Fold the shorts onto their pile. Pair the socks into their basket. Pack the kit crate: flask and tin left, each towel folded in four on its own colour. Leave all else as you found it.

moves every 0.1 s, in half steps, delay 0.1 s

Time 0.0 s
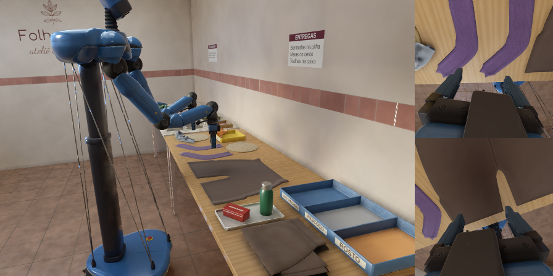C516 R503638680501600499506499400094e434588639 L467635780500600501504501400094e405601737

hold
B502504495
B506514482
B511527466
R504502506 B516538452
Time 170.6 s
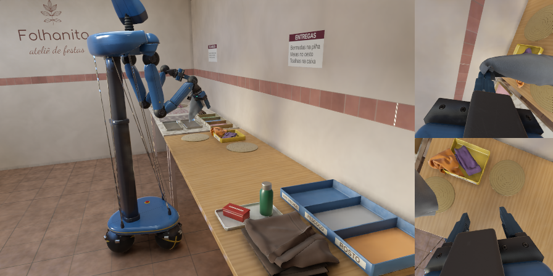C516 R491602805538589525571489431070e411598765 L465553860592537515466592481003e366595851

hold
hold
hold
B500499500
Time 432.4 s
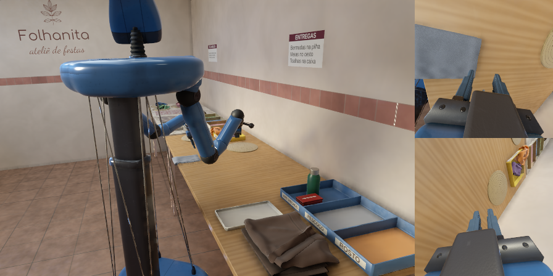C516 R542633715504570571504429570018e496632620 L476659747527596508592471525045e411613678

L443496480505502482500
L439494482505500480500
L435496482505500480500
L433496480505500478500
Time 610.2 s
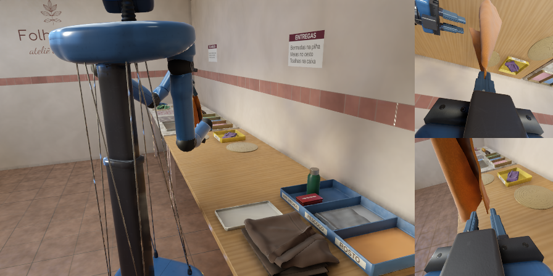C516 R485624726489536592599498513029e469605595 L476569750543589517463500593003e413566689

R503504508
R505504512
R507504514500500500506
R505506514
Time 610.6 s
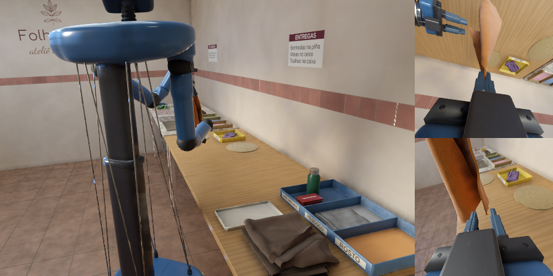C516 R486625729489536592599498513035e470605597 L476569750543589517463500593003e413566689

R503508514
R501508518
R499508520
R497508522
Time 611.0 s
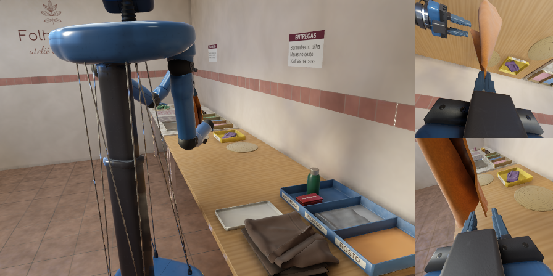C516 R487627733489536593599498513035e471605601 L476569750543589517463500593003e413566689

R497506522500500500503
R497504518
R499504512
R500502506
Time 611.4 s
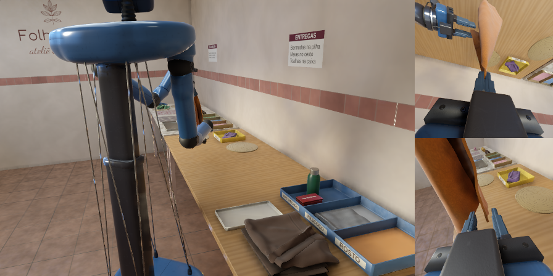C516 R486628737489536592599498513039e472604605 L476569750543589517463500593003e413566689

R500498502500500500495
hold
R500498498500500500490
hold
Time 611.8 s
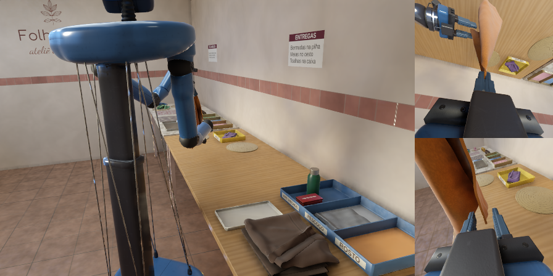C516 R486628737488536592599498513030e472604606 L476569750543589517463500593003e413566689

hold
R500500500
R500500500500500500494
hold
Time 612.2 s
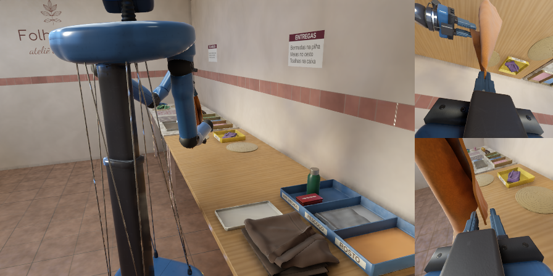C516 R486628737488536592599498513023e472604606 L476569750543589517463500593003e413566689

R500500500500500500494
hold
hold
R498498498500500500495
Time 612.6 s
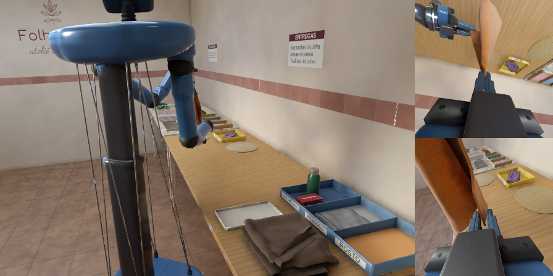C516 R486629737488536592599498513016e472604606 L476569750543589517463500593003e413566689

hold
R500500500
R500500500500500500496
hold
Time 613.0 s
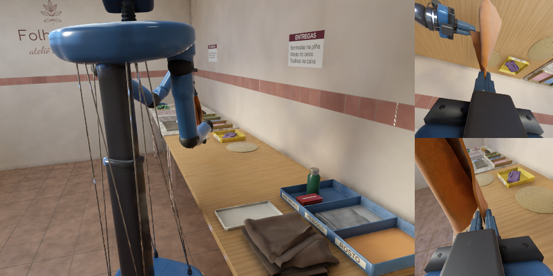C516 R486629737488536592599498513006e472604606 L476569750543589517463500593003e413566689

hold
hold
R500498500500500500495
hold
hold
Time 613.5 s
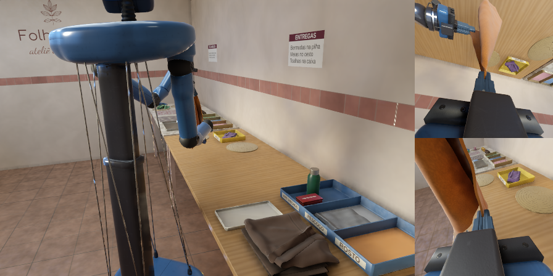C516 R486628737488536592599498513003e472604606 L476569750543589517463500593003e413566689

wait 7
R502496500502494496500 L496496498502500498500
R506492500506490494500 L494494496502502496500
R510488503511486491500 L493494492502506494500
R512486503513484489500 L491494489504508494500
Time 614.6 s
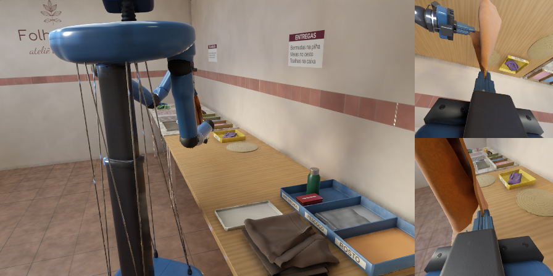C516 R487628738486535593599496517003e473604606 L475568750544588518463500593003e412567688

R512482501513482487500 L487492489504508494500
R512480501515480487500 L485490487504508492500
R512480503515478487500 L485492487505510490500
R514478503515476485500 L485492487507510490500
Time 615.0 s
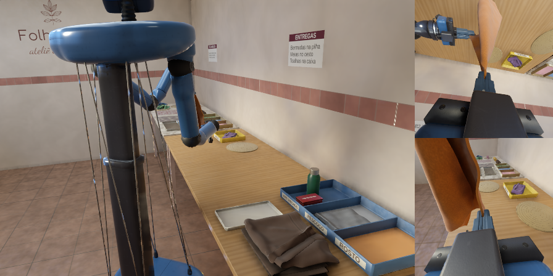C516 R490624738474526593594483531003e476603610 L472566747550584518470498595003e408572687

R516476505517476483500 L485494487507510490500
R516478505517476483500 L485494485507512490500
R514476503517476485500 L483494483507512490500
R512476503515478485500 L481494483507510490500
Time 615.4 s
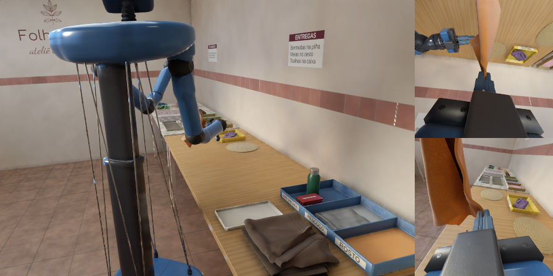C516 R493619739462519591585469542003e480602614 L469565744557580518476495597003e405575685

R512478503515480485500 L483496483507510490500
R512480501513480487500 L485496483507512490500
R510480501507486484500 L485498485509510491500
R510480501501490480500 L483500487511508491500
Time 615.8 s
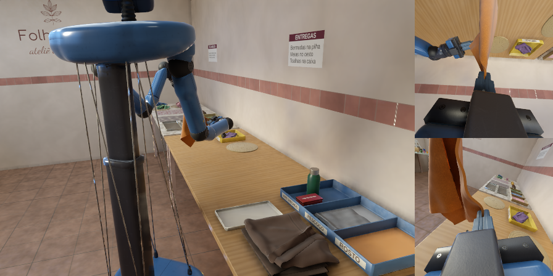C516 R495615739449514585573455551003e485599621 L466564740564575517484491598003e400580683

R510480501499492478500 L483500485511506489500
R510478503499494478500 L483500485511506489500
R510476503501494478500 L483500485513508491500
R510478503501494480500 L481500483513508491500
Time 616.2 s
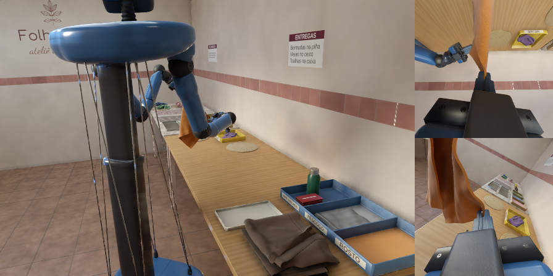C516 R498610740447521582562444555003e488598623 L462564737571568520488484598003e395586679

R512478503499496480500 L483502483513506489500
R510476503499496480500 L483504485513506489500
R508474501501494480500 L483504485511508489500
R506474498501494480500 L483504483511508489500
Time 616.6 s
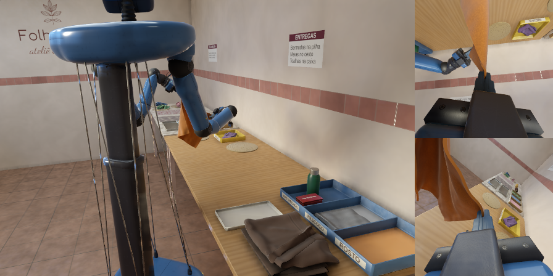C516 R500605740448529580551435557003e489596626 L458565734577560523491475596003e389591673

R506474498499494480500 L483506483513508489500
R506476498499494482500 L483506485513508489500
R504476498499494482500 L483504487513506489500
R502476498501494480500 L483502487513506489500
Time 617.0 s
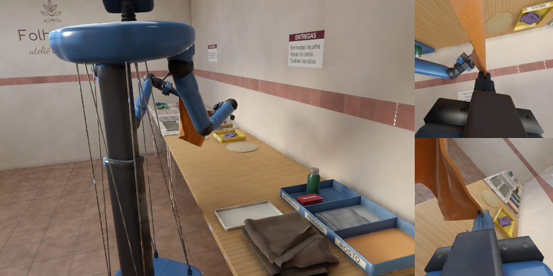C516 R502600740449537578538428559003e491595628 L454566730583551523494467594003e384596666

R500476498499496480500 L485504487513506489500
R500476498499498480500 L485506487515504489500
R498474498499498478500 L485506487515502489500
R496474498497498478500 L485506485515502487500
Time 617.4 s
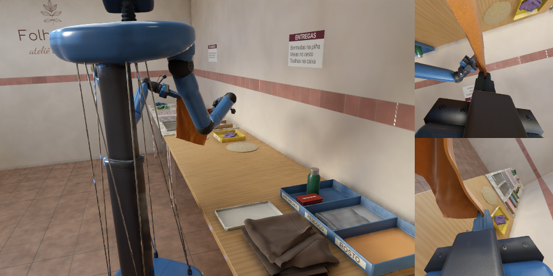C516 R502594739454546576523423560003e491594631 L450567727588540525494457590003e377601657

R496472496497498478500 L485508485515502487500
R494470496498496476500 L485510485515504487500
R492470497498496476500 L483510487517504487500
R490468499499498478500 L483510489517502487500
